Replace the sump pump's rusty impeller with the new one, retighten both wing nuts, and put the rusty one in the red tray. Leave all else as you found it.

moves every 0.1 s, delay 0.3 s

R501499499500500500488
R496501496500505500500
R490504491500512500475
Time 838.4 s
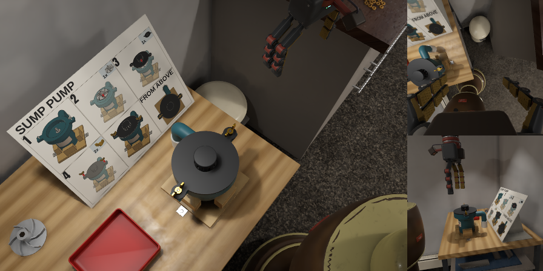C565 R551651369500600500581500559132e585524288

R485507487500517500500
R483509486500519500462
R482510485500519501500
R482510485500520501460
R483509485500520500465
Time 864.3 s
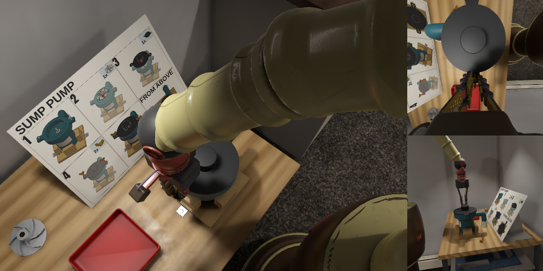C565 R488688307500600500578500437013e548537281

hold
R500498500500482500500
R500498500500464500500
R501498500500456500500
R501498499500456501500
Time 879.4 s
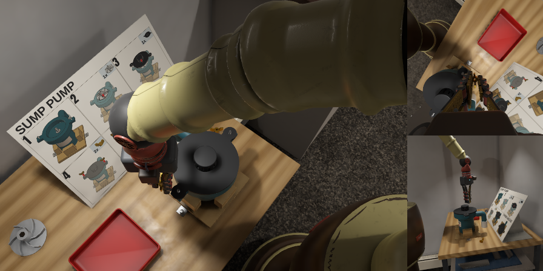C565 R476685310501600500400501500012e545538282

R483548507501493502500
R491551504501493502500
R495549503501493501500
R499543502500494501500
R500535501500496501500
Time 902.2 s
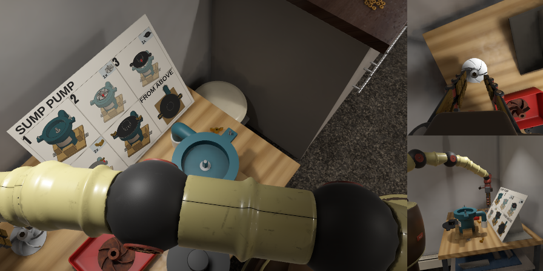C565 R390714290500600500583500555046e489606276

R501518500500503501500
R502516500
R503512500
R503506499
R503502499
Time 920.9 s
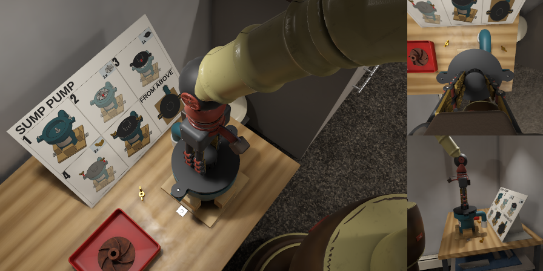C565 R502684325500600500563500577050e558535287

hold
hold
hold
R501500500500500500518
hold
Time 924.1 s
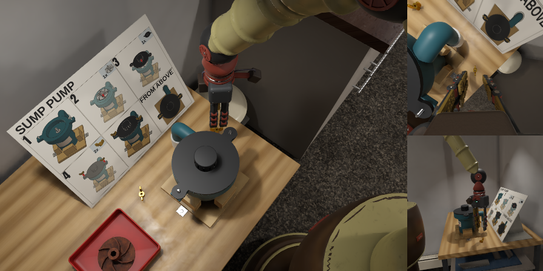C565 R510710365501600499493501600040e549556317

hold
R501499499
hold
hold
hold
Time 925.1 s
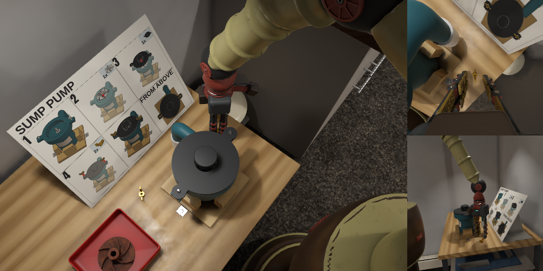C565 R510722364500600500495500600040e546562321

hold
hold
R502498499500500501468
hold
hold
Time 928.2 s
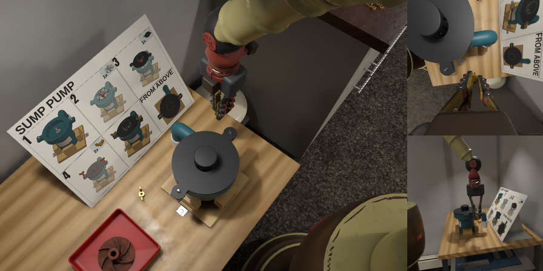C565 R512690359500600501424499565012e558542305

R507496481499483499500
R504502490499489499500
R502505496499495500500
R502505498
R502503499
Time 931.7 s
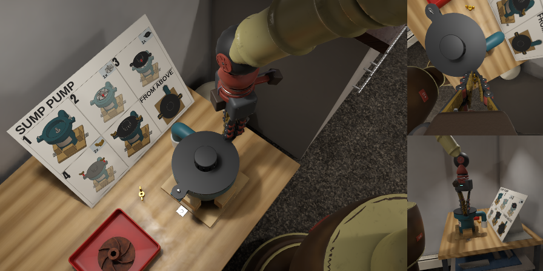C565 R517687343500600500463500593015e563536295

hold
R501497499
R502493500
R502488499501500500488
R505487496
R508489492500500500478
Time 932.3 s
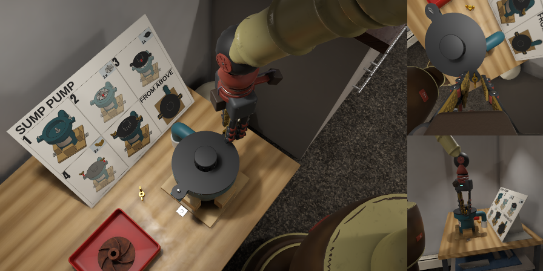C565 R517686343500600500463500593030e563536295

R511494489
R512497488499500500475
R509499491
R504499497500500500500
R501499500
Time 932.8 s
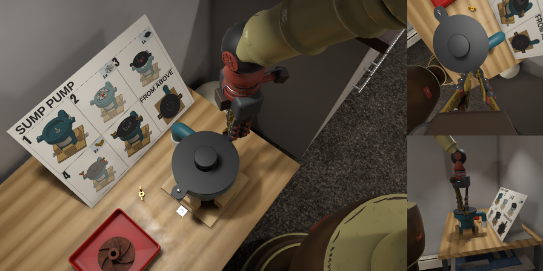C565 R519682340500600501463499593018e567533291

hold
hold
hold
R498505498
R491510497
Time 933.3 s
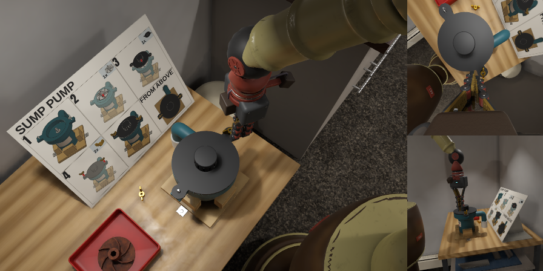C565 R521682338500600500463500593000e568532290

R479509498500502500500
R470503502500504500500
R474500511500505500500
R484498522500505501500
R503498527500504501500
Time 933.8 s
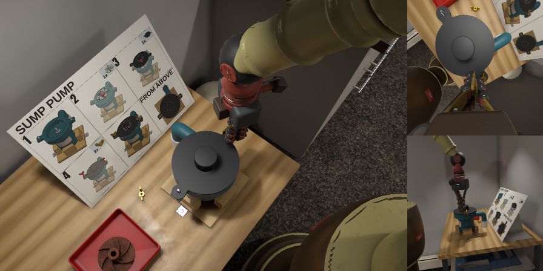C565 R516685337500600500464500593000e564534292

R519499526501504501500
R534500516501505501500
R542500504501505501500
R535499488500504500500
R520498477500504500500
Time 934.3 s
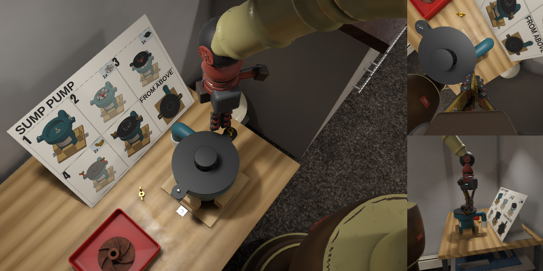C565 R511686347501600500472501596000e560538298

R501499471500504499500
R484499471500504499500
R469498482500504499500
R463498496500505500500
R468498511499505500500
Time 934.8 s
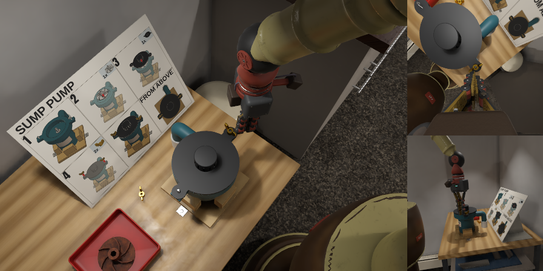C565 R524686342499600500480500598000e568534293

R479499522499504500500
R497499527500504501500
R515499524500505501500
R532498515500505501500
R542498504500504501500
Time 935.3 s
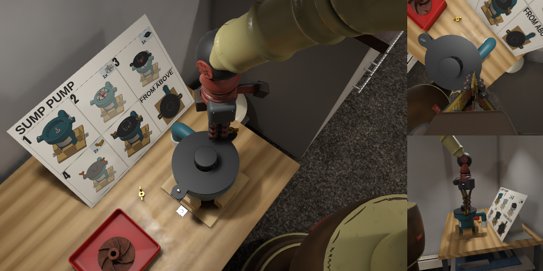C565 R508686342501600500489500599000e559537295

R539498490501504500500
R525498479501504500500
R505499473501505499500
R489501472500505499500
R473499482499504499500
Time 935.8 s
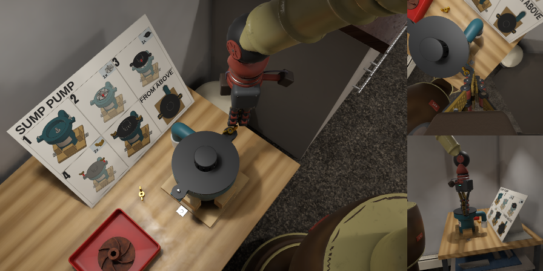C565 R523686347499600500497500600000e566535296

R464498494499504500500
R466499508499504500500
R474500519500504501500
R492499526500505501500
R510498526500505501500
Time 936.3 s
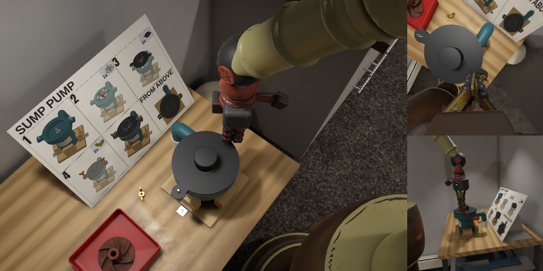C565 R515686337501600500506500600000e563535292

R529498516500504501500
R541497504500504501500
R541498490500504500500
R529498480501505499500
R509498474501505499500
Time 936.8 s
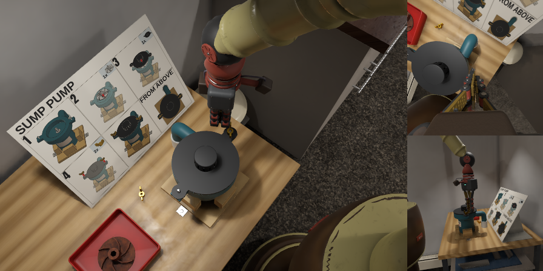C565 R513686348500600500514500599000e561537298

R494500471500504499500
R479501477499504499500
R467499491499504500500
R464498509499504500500
R471500521499504501500
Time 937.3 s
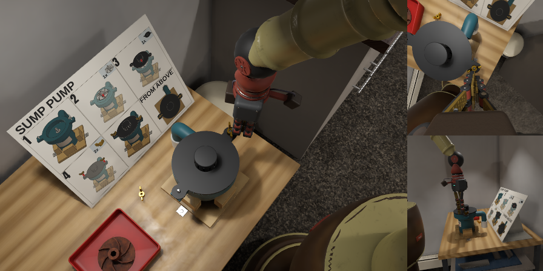C565 R523686339500600501523499597000e567534292

R487499530500504501500
R506499530500505501500
R523498518500505501500
R534497505501505501500
R536498489501504500500
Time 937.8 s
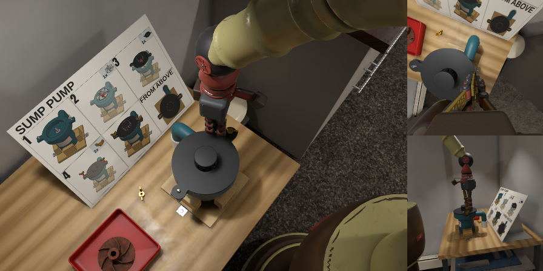C565 R509686344501600500530500595000e559538297

R532498480500504500500
R519499484
hold
R501500500500500499500
hold
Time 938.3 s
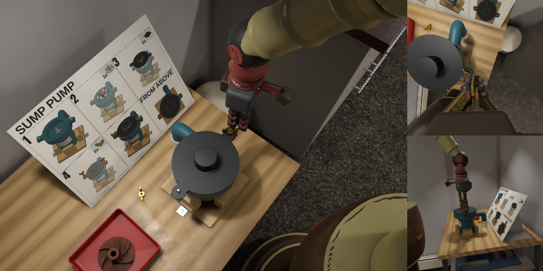C565 R523686345500600500539500592000e566535295

hold
R502492500
R501486500500500500514
R494486499
R486491497500500500525
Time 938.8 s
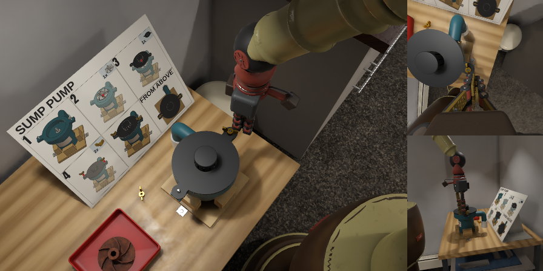C565 R524686344500600500539500592000e567535295

R482495496
R484498497500500500530
R491500498
hold
R502498500
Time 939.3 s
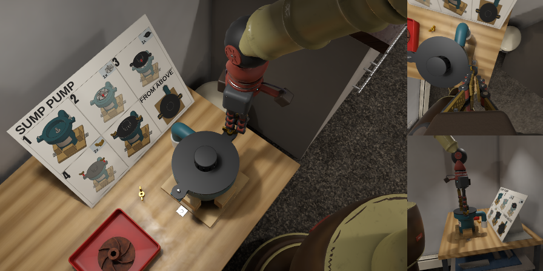C565 R519682343500600500539500592008e566533292

hold
hold
hold
R501504500500500500496
R501510500
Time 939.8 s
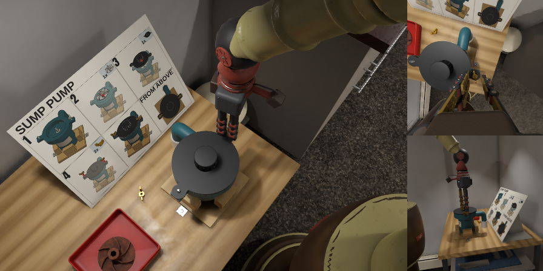C565 R517682343500600500540500592031e565534293

R501512500
R501510500500500501506
R502505499
R502500499
hold
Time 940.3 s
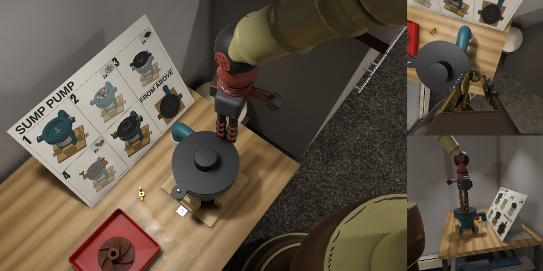C565 R517686343501600500540500592030e563536295

R501498500500500500473
hold
hold
hold
hold
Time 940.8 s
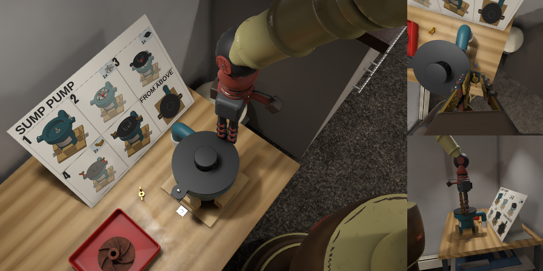C565 R517687343500600500540500592024e563536295

hold
hold
hold
R501498499500522500500
R501498499500545500500
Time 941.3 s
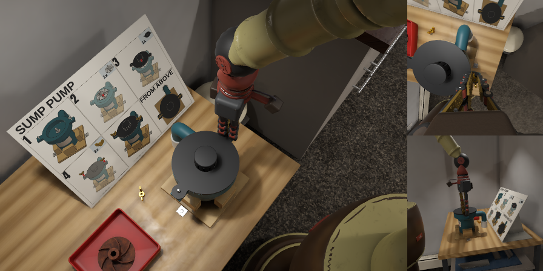C565 R517687343500600500540500592012e563536295

R501498499500554500500
R501498499500555500500
R501498499500556501500
R501498499500556501500
R500498499500556501500
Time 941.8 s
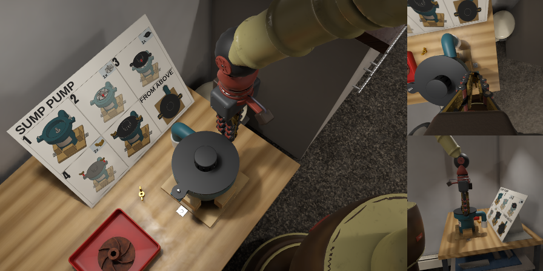C565 R517687343501600500579500561012e563536295

R500498499500556500500
R500498500500556500500
R500498500500556501500
R500498500501556501500
R500498500501552501500
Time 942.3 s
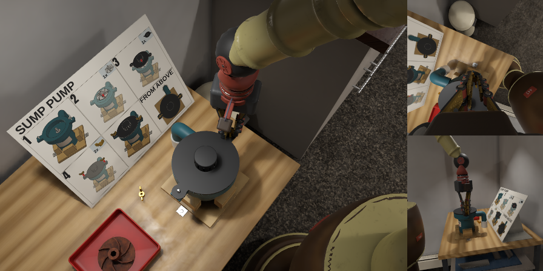C565 R517687343501600500594499465012e562536295

R501498500500534501500
R501498500500515501500
hold
R501498500
R501498500501503500521
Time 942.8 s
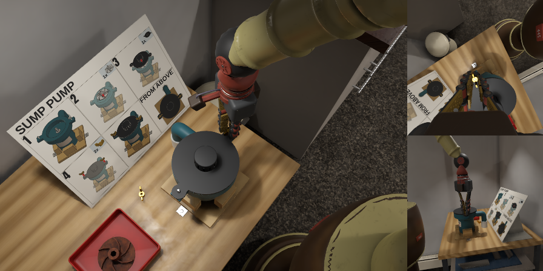C565 R517687343500600500535499406012e563536295

hold
hold
hold
hold
hold
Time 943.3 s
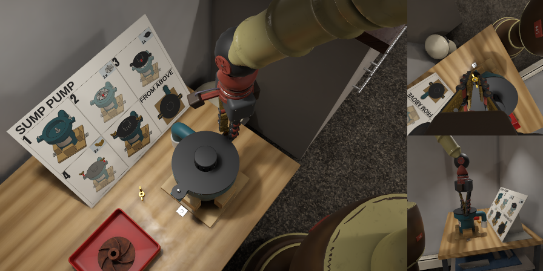C565 R517687343501600499532499405013e562536295

hold
hold
hold
hold
R501487500500499500500
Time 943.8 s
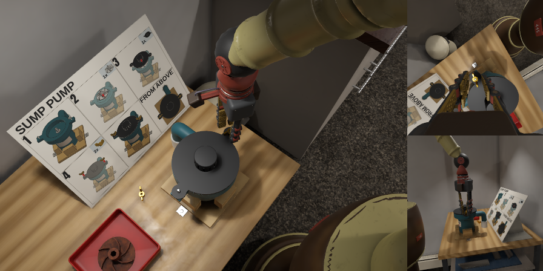C565 R517687343500600500530500405034e563536295

R497475498500497500504
R484470492500489501500
R469475483500481500500
R457483479500477500500
R451491478499475500503
R450497477499475500500
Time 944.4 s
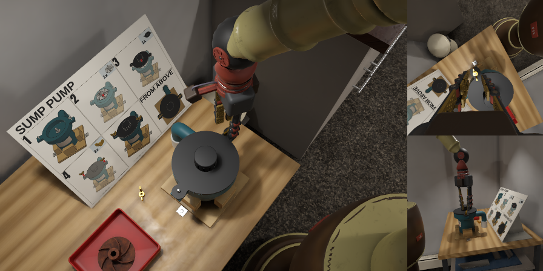C565 R514680341500600500537500407034e565533291

R451499476499475500500
R452504476499475501500
R453511477499475501500
R456521479499475501505
R461531482499475501503
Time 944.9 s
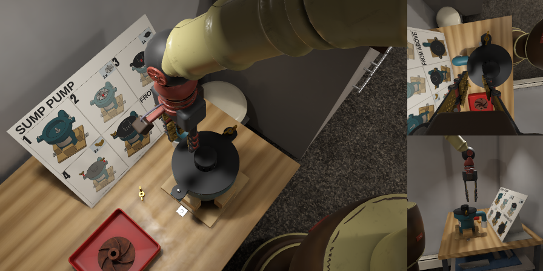C565 R488675330501600500573500432037e554535287

R469541485500475501500
R476547489500475502500
R484550492500475502500
R490550495500476501500
R495546497500479501500
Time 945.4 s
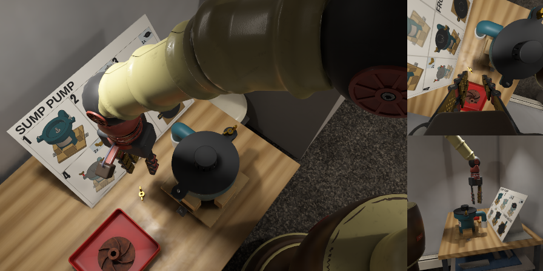C565 R466688319501600500596499472037e535546288

R498539499500482501500
R501529500500486501500
R503520500500490501500
R502509500
R502503499500499501500
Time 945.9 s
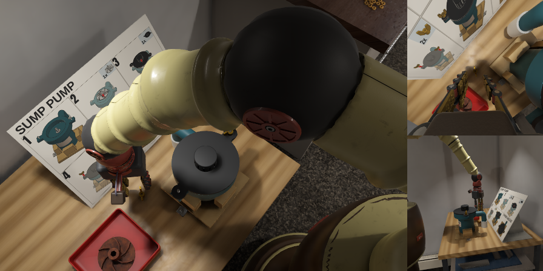C565 R459713317501600500599499512040e521562291

R501499500
hold
hold
hold
R502509500500499500492
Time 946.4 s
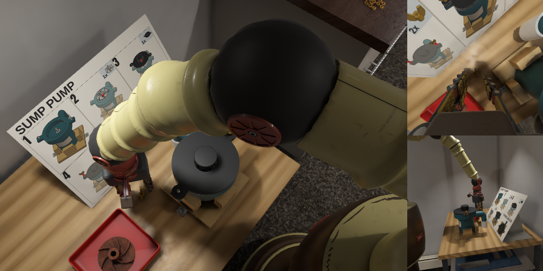C565 R460719317500600500598500521040e519566292

R502520501500498500500
R503523501500498500500
R502517500
R502508499
hold
hold
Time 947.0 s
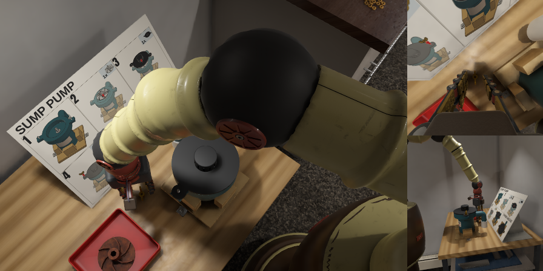C565 R460726317501600500597499523040e516571294

R501498500500500500468
hold
hold
hold
hold
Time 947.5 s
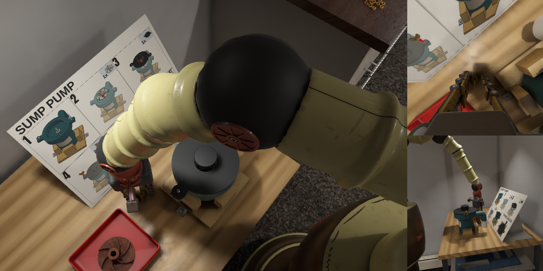C565 R460729317500600500597500523029e515573294

hold
hold
hold
hold
hold
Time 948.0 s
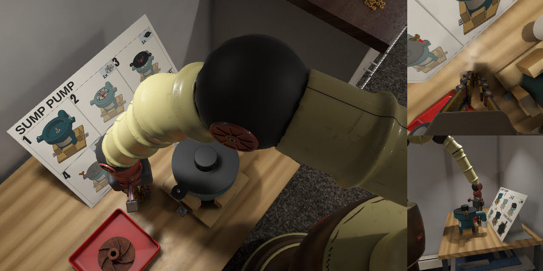C565 R460729317501600500597499523013e515573294

R501490500
R501482500
R501480500
R502484500
R502491500
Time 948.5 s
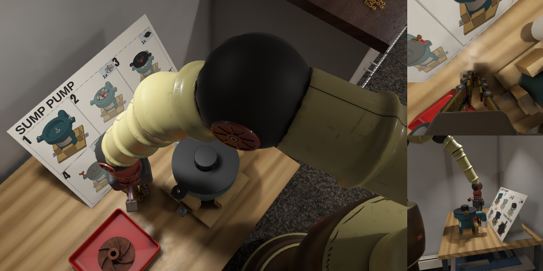C565 R460727317500600500597500523012e516572294

R502496500
hold
hold
R501487499500483501500
R502476498500465501500
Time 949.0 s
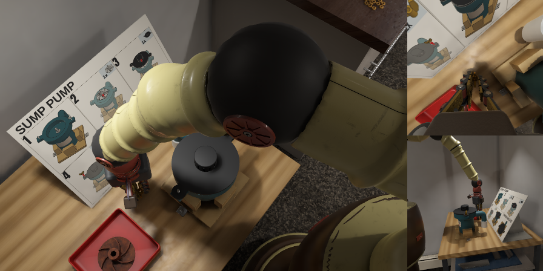C565 R460722317500600500597500523012e518568293

R503469498500455500500
R505469498500451499500
R505468498500449499500
R507468497500449500500
R511469496500449500500
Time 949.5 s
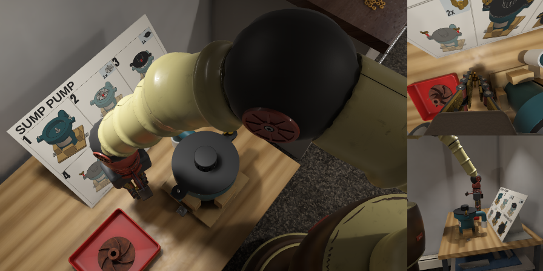C565 R461713316500600500574500568012e522562291

R513469495500449499500
R515471494500449499500
R517473493500449499500
R519476493500449500500
R522477492500449500500
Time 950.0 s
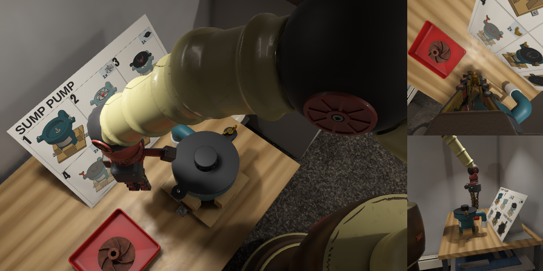C565 R466697315500600500489500599012e531551287

R524479491500449499500
R525481491500449499500
R525483491500450499500
R525484492500452499500
R521489493500459499500
